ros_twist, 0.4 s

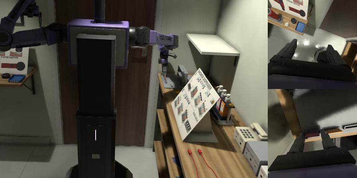R 572 -480 44, 1 -11 -99, -100 0 -1, 52. L 257 449 453, 41 14 -90, 20 -98 -7, 94. Base. Camera -1521 -147 828, 91 -4 -41, -2 -100 5

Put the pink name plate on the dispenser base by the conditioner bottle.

right_twist: {linear: {x: 0.000, y: 0.000, z: 0.000}, angular: {x: 0.00, y: 0.00, z: 0.00}}
right_gripper: {position: 0.033}
left_twist: {linear: {x: 0.000, y: 0.000, z: 0.000}, angular: {x: 0.00, y: 0.00, z: 0.00}}
left_gripper: {position: 0.094}
cmd_vel: {linear: {x: 0.000, y: 0.000}, angular: {z: 0.000}}
